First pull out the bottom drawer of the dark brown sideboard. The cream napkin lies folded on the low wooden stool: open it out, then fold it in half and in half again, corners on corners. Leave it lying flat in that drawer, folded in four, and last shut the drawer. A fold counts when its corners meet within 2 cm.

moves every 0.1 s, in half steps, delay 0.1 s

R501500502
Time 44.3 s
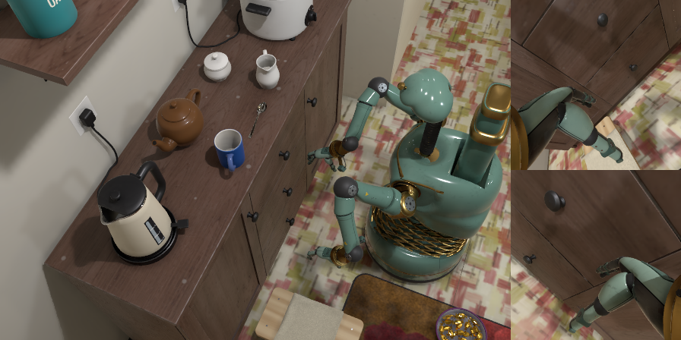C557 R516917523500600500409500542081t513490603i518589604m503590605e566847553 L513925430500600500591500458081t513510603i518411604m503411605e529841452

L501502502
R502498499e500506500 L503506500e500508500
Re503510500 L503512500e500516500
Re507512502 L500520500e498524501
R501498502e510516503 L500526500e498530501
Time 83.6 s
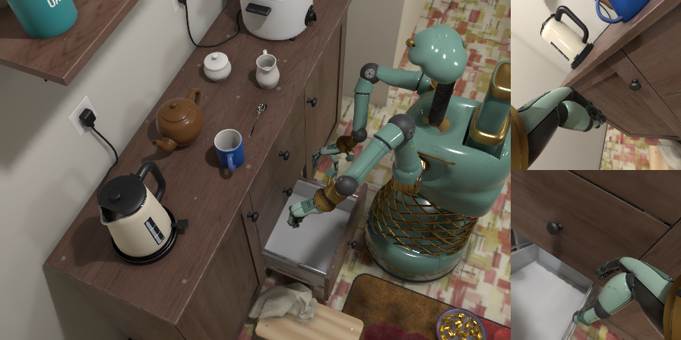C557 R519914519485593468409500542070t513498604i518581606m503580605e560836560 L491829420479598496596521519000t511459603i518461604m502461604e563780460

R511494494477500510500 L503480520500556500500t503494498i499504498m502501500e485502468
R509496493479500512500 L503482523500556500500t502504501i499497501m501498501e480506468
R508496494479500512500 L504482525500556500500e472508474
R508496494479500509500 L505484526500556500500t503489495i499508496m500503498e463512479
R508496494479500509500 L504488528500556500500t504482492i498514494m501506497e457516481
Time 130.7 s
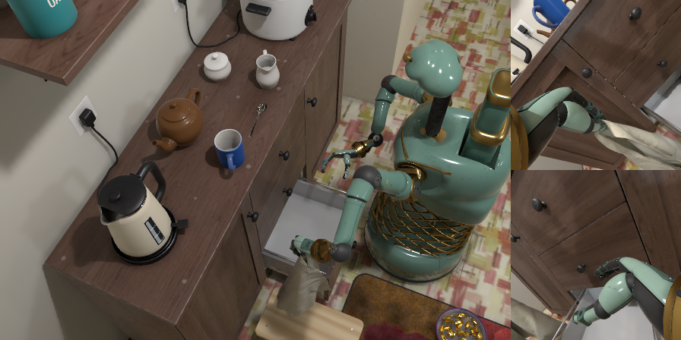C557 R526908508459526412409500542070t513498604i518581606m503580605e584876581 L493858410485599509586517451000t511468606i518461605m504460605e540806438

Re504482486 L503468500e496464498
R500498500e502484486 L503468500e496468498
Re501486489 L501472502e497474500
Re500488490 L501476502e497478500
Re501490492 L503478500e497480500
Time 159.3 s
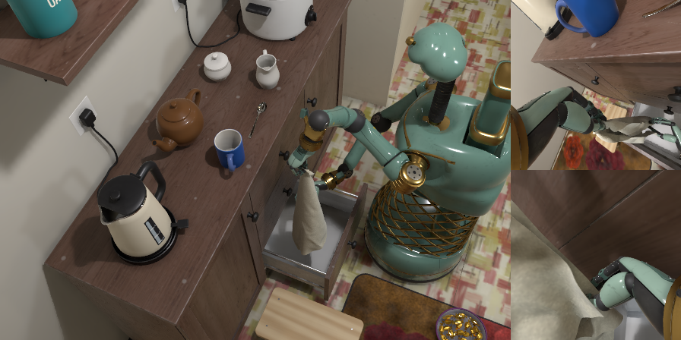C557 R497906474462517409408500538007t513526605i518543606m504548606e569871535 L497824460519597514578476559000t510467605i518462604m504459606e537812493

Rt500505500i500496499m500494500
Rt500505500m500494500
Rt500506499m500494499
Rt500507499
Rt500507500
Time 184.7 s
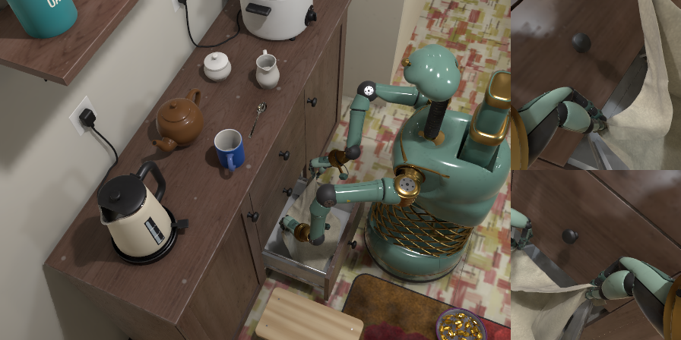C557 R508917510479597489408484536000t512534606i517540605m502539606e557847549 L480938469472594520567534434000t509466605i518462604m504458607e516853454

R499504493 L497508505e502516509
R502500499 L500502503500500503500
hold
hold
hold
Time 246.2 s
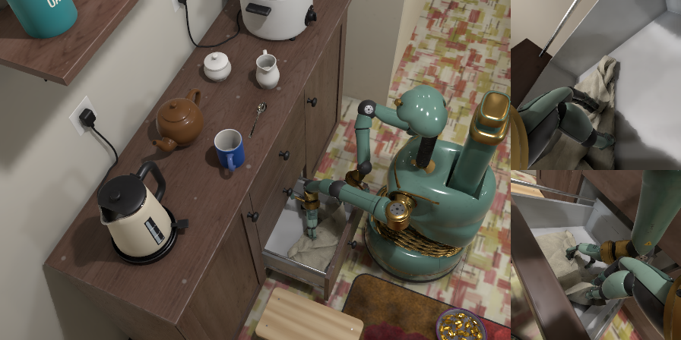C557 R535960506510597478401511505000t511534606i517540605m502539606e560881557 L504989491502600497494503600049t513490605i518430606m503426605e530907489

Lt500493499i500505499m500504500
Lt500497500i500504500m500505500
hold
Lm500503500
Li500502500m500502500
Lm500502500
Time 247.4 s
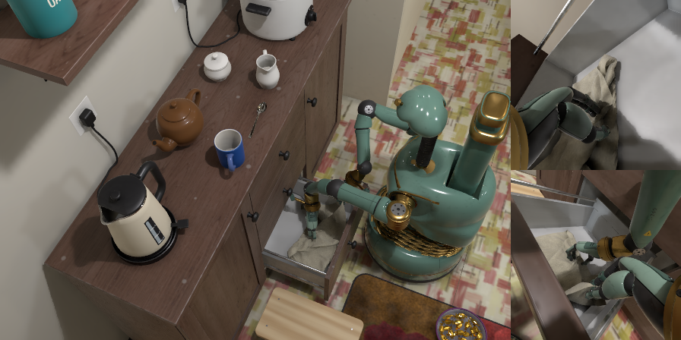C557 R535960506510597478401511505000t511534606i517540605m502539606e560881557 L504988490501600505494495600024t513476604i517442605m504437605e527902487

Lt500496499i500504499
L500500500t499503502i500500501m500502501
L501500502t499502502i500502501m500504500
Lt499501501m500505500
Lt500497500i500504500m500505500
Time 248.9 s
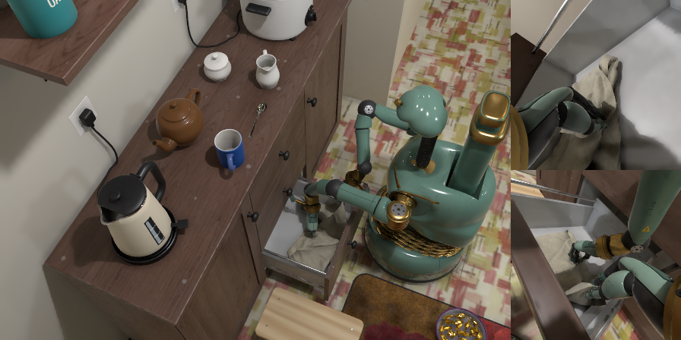C557 R535960506510597478401511505000t511534606i517540605m502539606e560881557 L504988490501600505494495600000t512467605i518458605m504457606e526901486

Lm500503498
Lt501489496i499505498m500504497
Lt502483495i499508497m501507497
hold
L500498500
L500492500
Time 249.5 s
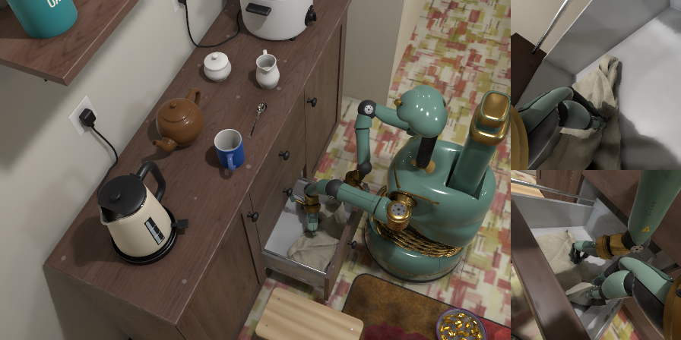C557 R535960506510597478401511505000t511534606i517540605m502539606e560881557 L504988490501600505494495600000t512466606i518461604m504458607e526901486

L500486497
L503476490
L503472485
L502472480
L503474478
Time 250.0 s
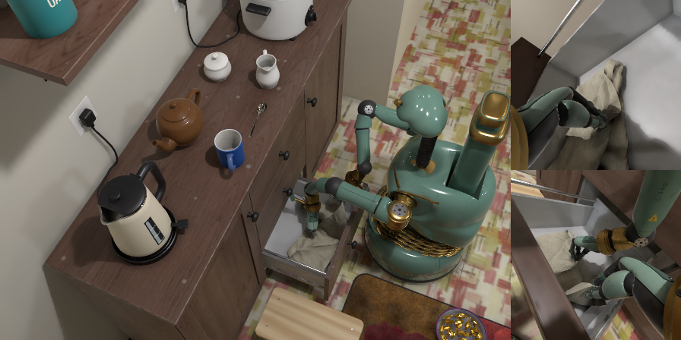C557 R535960506510597478401511505000t511534606i517540605m502539606e560881557 L504984488501600506494494600000t512466606i519461604m504458607e525895485

L505480481
L504488486
L502494493m500508496
hold
hold
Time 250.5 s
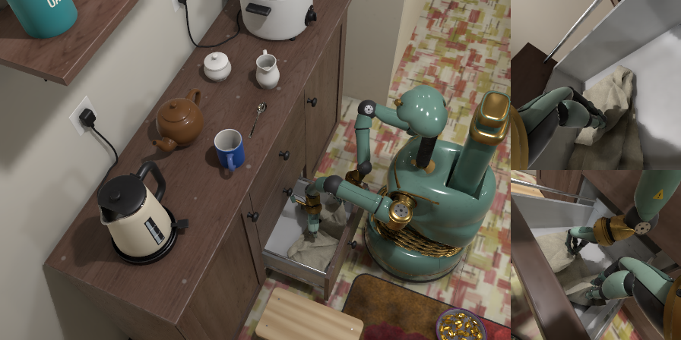C557 R535960506510597478401511505000t511534606i517540605m502539606e560881557 L505979484501600506494495600000t512465606i519461604m504457608e524889483

hold
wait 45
L497492492500508503500
L495482484498516507500
L493474478496524508500
L491470472495530509500
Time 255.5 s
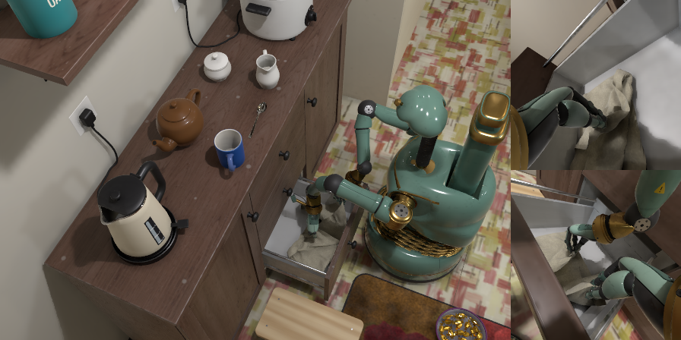C557 R535960506510597478401511505000t511534606i517540605m502539606e560881557 L504978482499600505500495600000t512465606i519461604m503458607e525886483

L489468470493532511500
L488466471493532511500
L485468474493530511500
L484468477493530511500
L482470481494532512500e516476508
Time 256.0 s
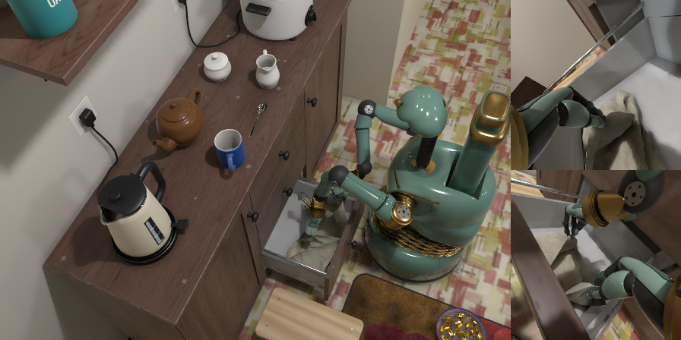C557 R535960506510597478401511505000t511534606i517540605m502539606e560881557 L500969475491600501529501596000t512465606i519461604m503458607e529876485

L481470482494532512500e511480501
L479472483494530512500e506482495
L479472483494530512500e503484490
L478472485494532512500e499486486
L473472488493532513500e496488485
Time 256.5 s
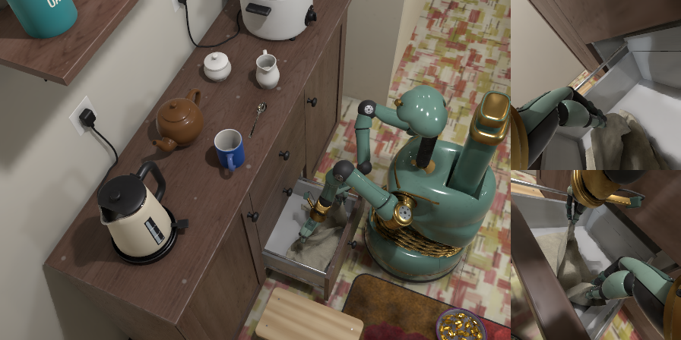C557 R535960506510597478401511505000t511534606i517540605m502539606e561881557 L494961470481598501555510583000t512465606i519461604m503458607e532869485

L469472494496530514500e496492485
L466474496498530514500
L470478498498526514500
L474482500499520511500
L483488501499514508500
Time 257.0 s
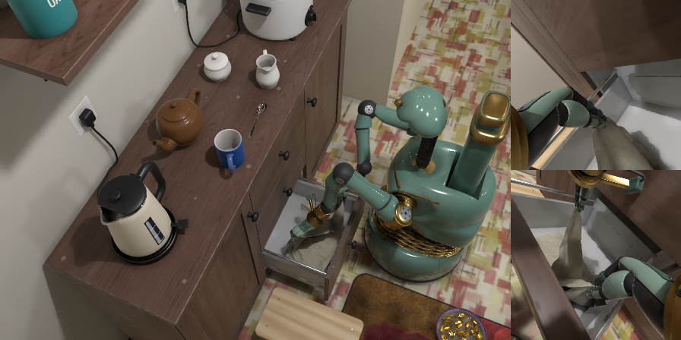C557 R535960505510597478401511505000t511534606i517540605m502539606e561881557 L486954468469595504574521564000t512465606i519461604m503458607e531866480

L489492499499510506500
L494496499
hold
hold
L503498500
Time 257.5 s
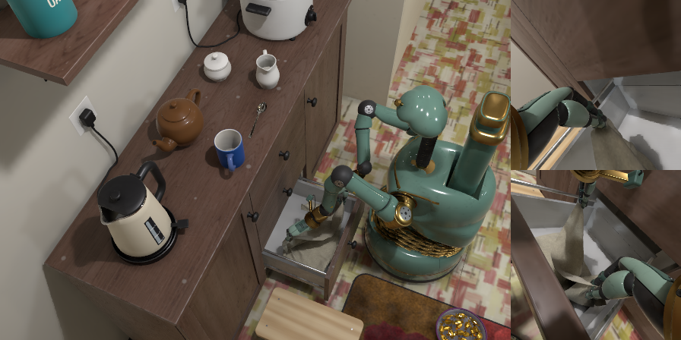C557 R535960506510597478401511505000t511534606i517540605m502539606e561881557 L482952468466594507578524558000t512465606i519461604m503458607e530866478

hold
hold
hold
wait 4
R500500500 L500498500
R494500502503504498500 L496496501500502503500
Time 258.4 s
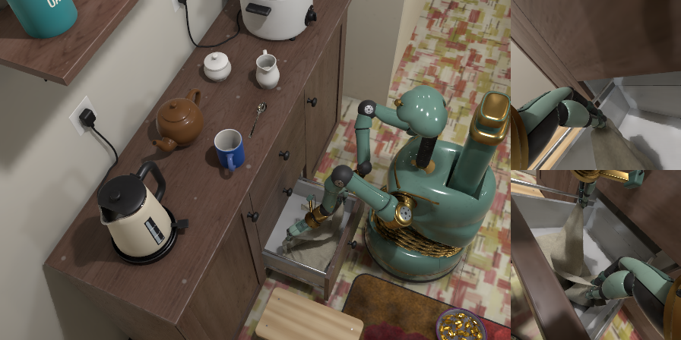C557 R535960506510597478401511505000t511534606i517540605m502539606e561881557 L483952468466594507578524558000t512465606i519461604m503458607e530865478

R487500503505506493500 L491492502501502504500
R480500503507510492500 L488486501499502506500
R474502505508512491500 L487484503499504506500
R477502506508510491500 L487486503499504506500
R481500505507508492500 L488488501499504506500
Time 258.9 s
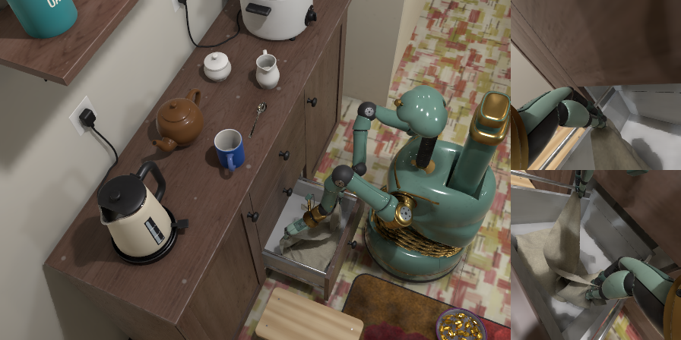C557 R530960507514597483402517513000t512534606i517541605m502539606e560879553 L480950468463593507578527556000t512465606i519461604m503458607e530865477

R487498503506506495500 L491490502
R493498501503504498500 L496494501500502503500
R497500500 L500496500
L503498500501500502500
hold
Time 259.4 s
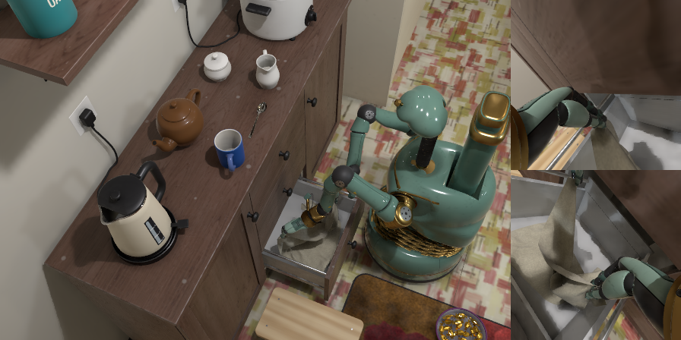C557 R527960507518597486404521518000t512534606i517541605m502539606e559878550 L478948469461592508579529554000t512465606i519461604m503458607e530864477

L500500500
hold
hold
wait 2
L501492502
L501484502
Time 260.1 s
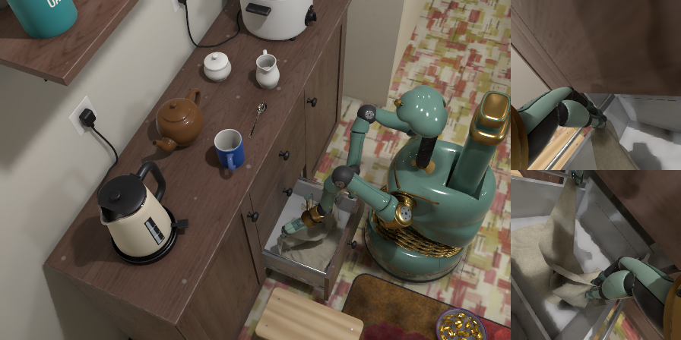C557 R527960507518597486404520518000t512534606i517541605m502539606e559878550 L478948469460591508578529555000t512465606i519461604m503458607e530864477

L500476500
L500470500
L500470500
L500470500
L500474500
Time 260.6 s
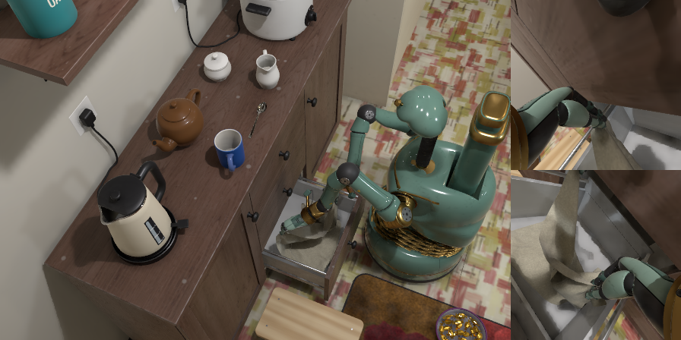C557 R527960507518597486404520518000t512534606i517541605m502539606e559878550 L477941469460591508578529555000t512465606i519461604m503458607e534859476

L500480500
L501486502
L501490502
hold
hold
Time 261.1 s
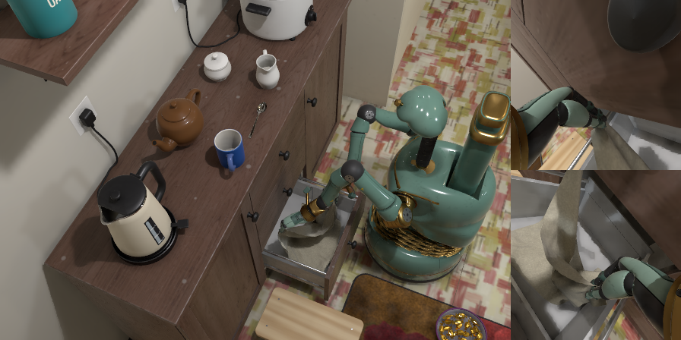C557 R527960507518597486404520518000t512534606i517541605m502539606e559878550 L477937469460591508578529555000t512465606i519461604m503458607e537856476

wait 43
L502492499
L500484497500502500500
L500478497
L502474496501502502500
L502472496501504502500
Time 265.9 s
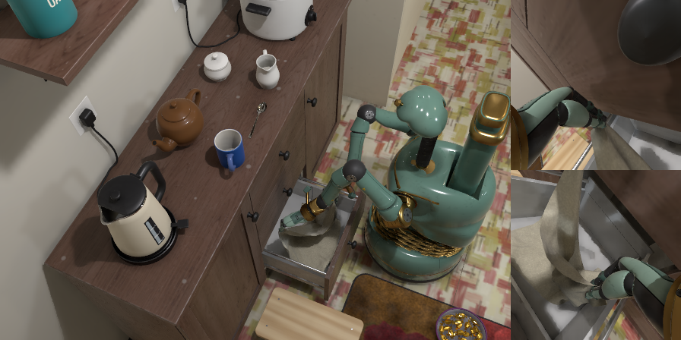C557 R527960507518597486404520518000t512534606i517541605m502539606e559878550 L477934469460591509579529554000t512465606i519461604m503458607e539854475

L500472497
L500476497500502500500
L500480497
L500488497501502502500
L502492499
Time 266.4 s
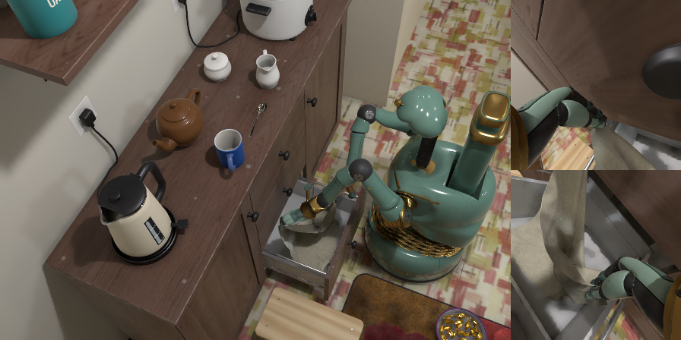C557 R527960507518597486404520518000t512534606i517541605m502539606e559878550 L477927468460591510580529552000t512465606i519461604m503458607e543849473

hold
L501496502
hold
hold
hold
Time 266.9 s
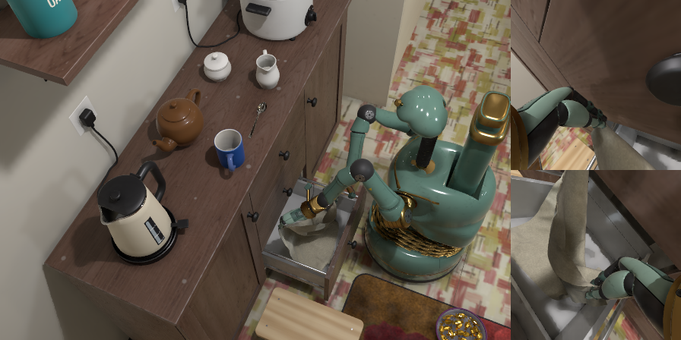C557 R527960507518597486404520518000t512534606i517541605m502539606e559878550 L477926468460591511580529552000t512464606i519461604m503458607e544849472

hold
L502500499
hold
hold
hold
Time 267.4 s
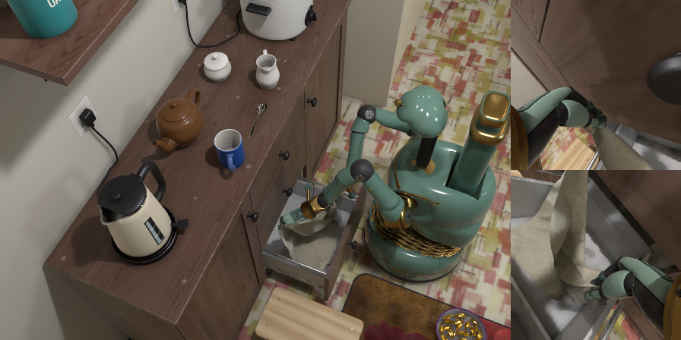C557 R527960507518597486404520518000t512534606i517541605m502539606e559878550 L477926468460591511580529552000t512464606i519461604m503458607e544849471

hold
hold
hold
hold
hold
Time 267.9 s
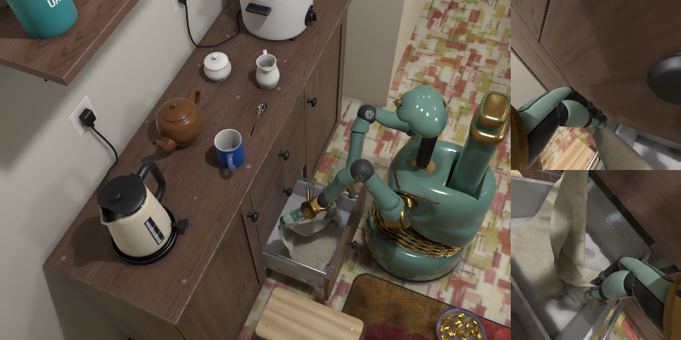C557 R527960507518597486404520518000t512534606i517541605m502539606e559878550 L477926468460591511580529552000t512464606i519461604m503458607e544849472

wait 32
L504494505
L506488508
L507482512
L510482515
L510482515
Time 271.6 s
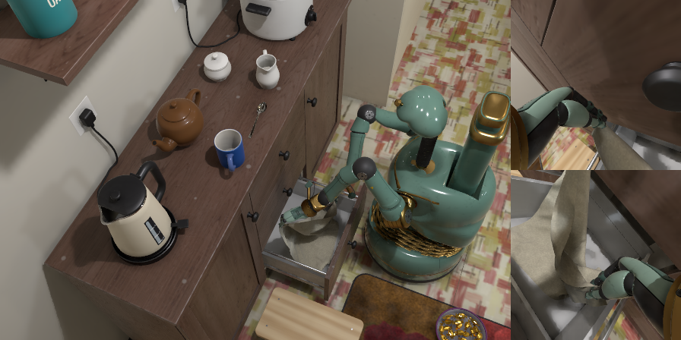C557 R527960507518597486404520518000t512534606i517541605m502539606e559878550 L478924469460591511580529552000t511464606i519461604m503458607e546848473

L509486511
L506490508
L504494505
L502496503
hold
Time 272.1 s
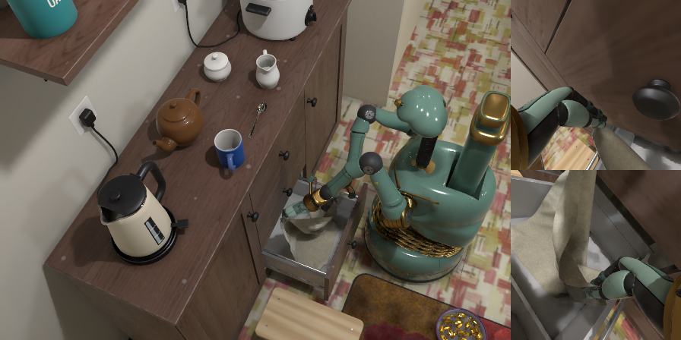C557 R527960507518597486404520518000t512534606i517541605m502539606e559878550 L480921472460591511580529552000t511464606i519461604m503458607e551847477

hold
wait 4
L501494502500502500500
L502490503
L503484508501504502500
L505482509501506502500
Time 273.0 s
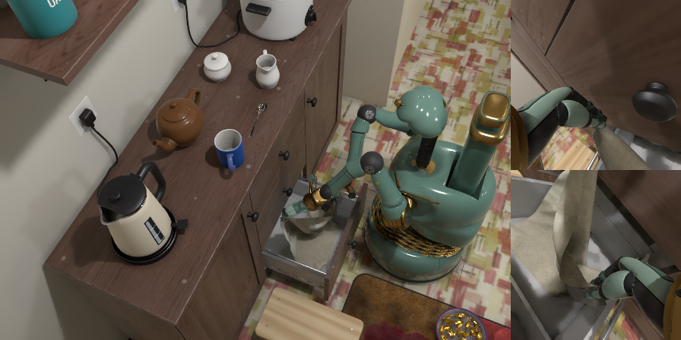C557 R527960507518597486404520518000t512534606i517541605m502539606e559878550 L480920472460591512581529551000t511464606i519461604m503458607e552846477

L503484508501506502500
L502486506
L501490504500504500500
L502494503
hold
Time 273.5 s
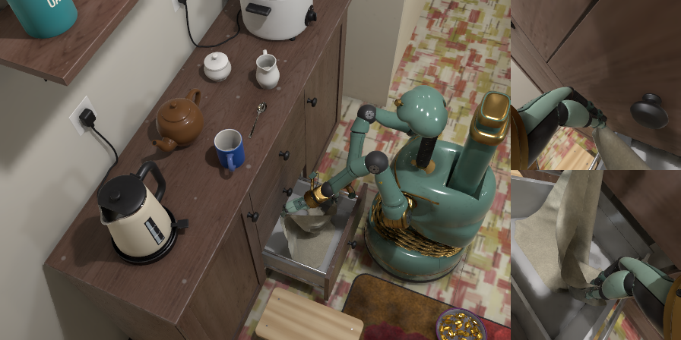C557 R527960507518597486404520518000t512534606i517541605m502539606e559878550 L480916474460590514583529548000t511464606i519461604m503458607e555844475

L501498502
hold
hold
hold
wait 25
R501496502 L499508496
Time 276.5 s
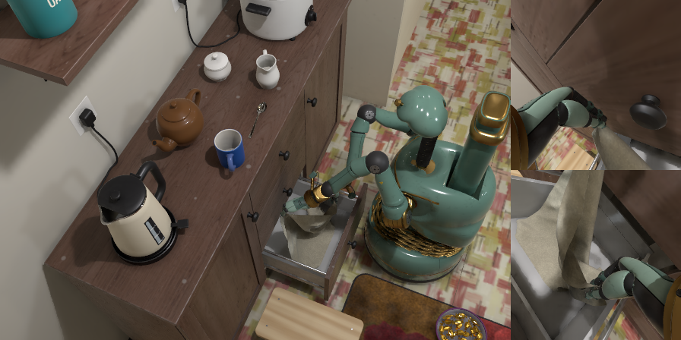C557 R527960507518597486404520518000t512534606i517541605m502539606e559878550 L480916475460591514583529548000t511464606i519461604m503458607e555844475

R501490504 L497518490
R499486506 L493528485
R499482506 L492534483
R499480506501500502500 L491536482497498500500
R501480507 L491538482
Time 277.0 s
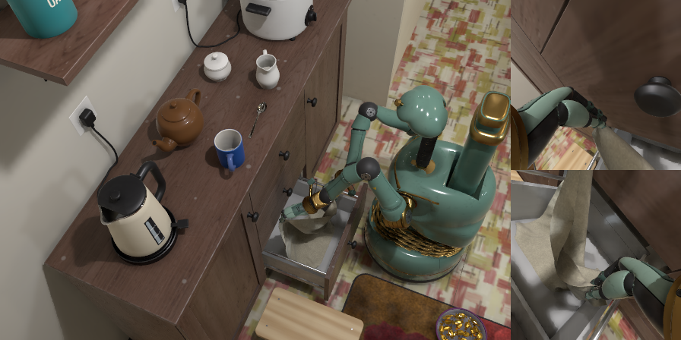C557 R527956508518597486404520518000t512534606i517541605m502539606e560876551 L478923471460591514583529547000t511464606i519461604m503458607e548846471

R502482509 L492538483
R502484509 L493540485
R500484510500500503500 L494540487
R501484512 L494540487
R503484513 L494540489
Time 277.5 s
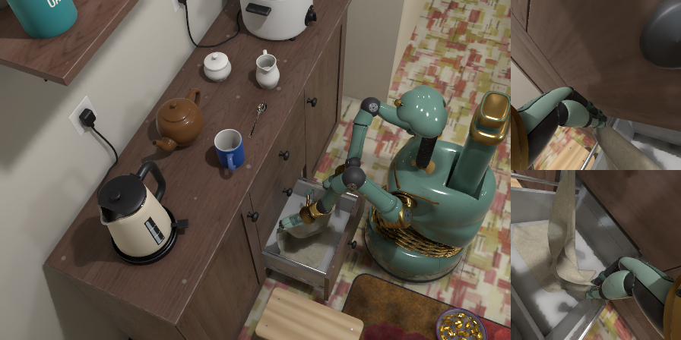C557 R527952511516598486404519519000t512534606i517541605m502539606e562873553 L476934467460591513583529548000t511464606i519461604m503458607e537852467

R504484515 L495540491
R506486513501500502500 L497542492
R504488515 L496542495
R503490513 L498534497
R503492510 L499526498
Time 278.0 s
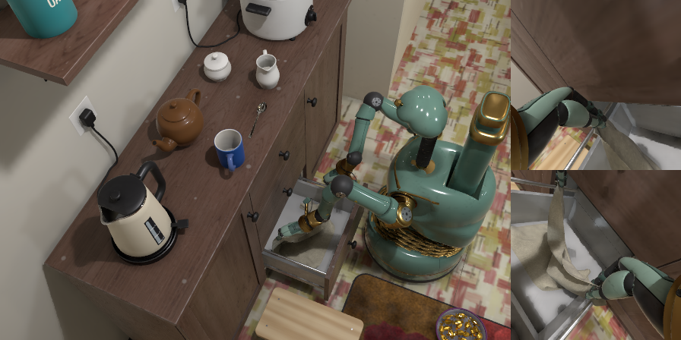C557 R528948515515598486403518519000t512534606i517541605m502539606e565869557 L474945465460591513583529548000t511464606i519461604m503458607e529861466

R502492506 L500518500
R502496503 L500512500
R501498502
hold
hold
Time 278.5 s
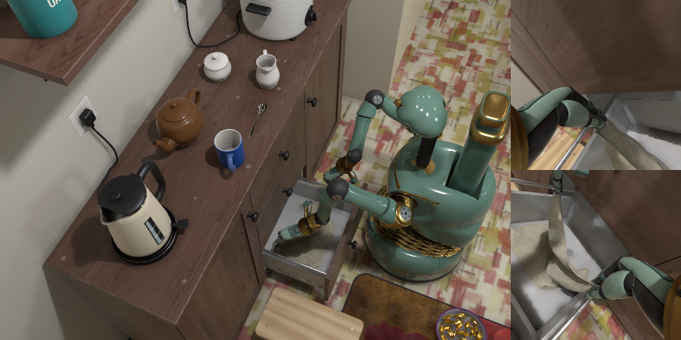C557 R528947516515598486403518519000t512534606i517541605m502539606e566868558 L474949465460591513583529548000t511464606i519461604m503458607e526865466

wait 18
R503498500
R503488500e498490501 L501488502e498490501
R501472502e497476502 L503472500e498474501
R501460502e498464501 L502458499e498462501
R500450500e501456502 L500448500e503454500
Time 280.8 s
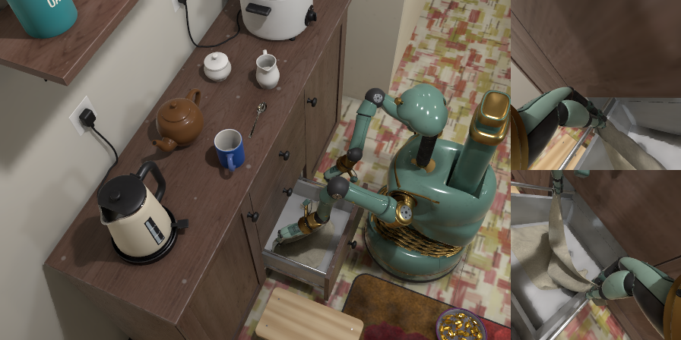C557 R528943516515598486403518519000t512534606i517541605m502539606e566865558 L474946465460591513583529548000t511464606i519461604m503458607e526862466

R500448500e503454500 L500446500e506452501
R501458502e500460500 L503458500e501460502
R503464500e498464501 L503462500e497466502
R502460499e498462501 L500458500e498462501
R500458500e498462501 L500458500e498462501
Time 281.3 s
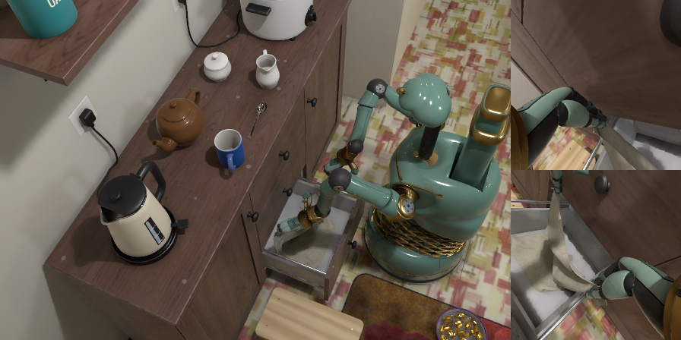C557 R528931516515598486403518519000t512534606i517541605m502539606e567853558 L474933465460591513583529548000t511464606i519461604m503458607e527850466

R501460502e498462501 L500460500e497464500
R503462500e497464500 L503462500e497464500
R503462500e497464500 L503460500e498464501
R501464502e497466500 L501464502e497466502
R501474502e494472499 L500474500e491476502
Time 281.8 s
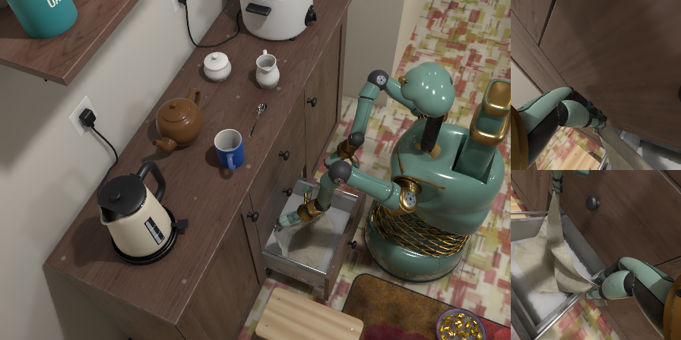C557 R528920516515598487403518519000t512534606i517541605m502539606e566842558 L474922465460591513583529548000t511464606i519461604m503458607e527839466

R502488499 L502488499e493488501
R502498499
hold
hold
hold
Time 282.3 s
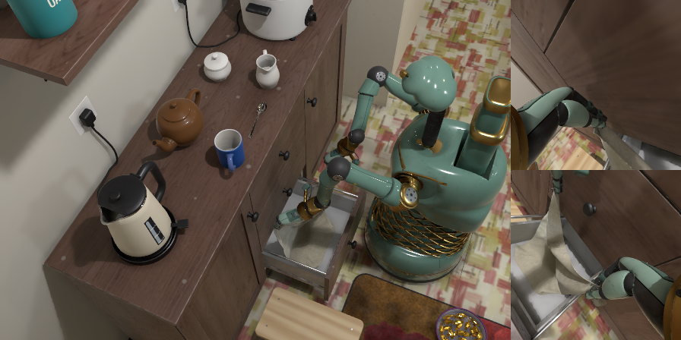C557 R528917516515598486403518519000t512534606i517541605m502539606e566838558 L474919465460591513583529548000t511464606i519461604m503458607e526835466

hold
hold
R502490506500502503500 L509488505500496497500
R503480513498502504500 L517478509502492496500
R505472522498502504500 L525468516502486496500
R504466525498504504500 L529460518501482494500
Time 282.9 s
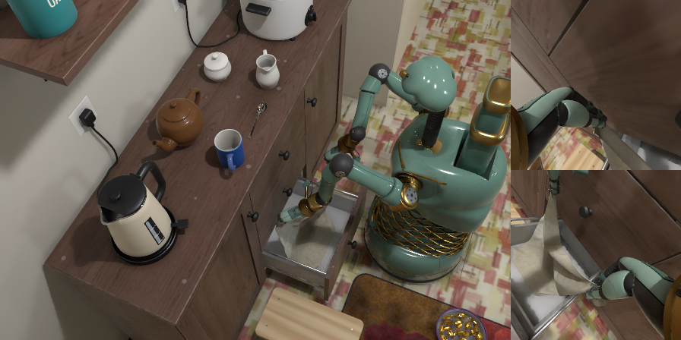C557 R528914518513598486403516520000t512534606i517541605m502539606e567837560 L476916466462592512581527552000t511464606i519461604m503458607e528833467

R503462526498504504500 L534458517502482493500
R503462526498504504500 L535460516504482492500
R503462526497504505500 L537460514503480490500
R503462526498504507500 L536460513504476489500e555470528
R501460524498504507500 L537462511507474489500e546470507
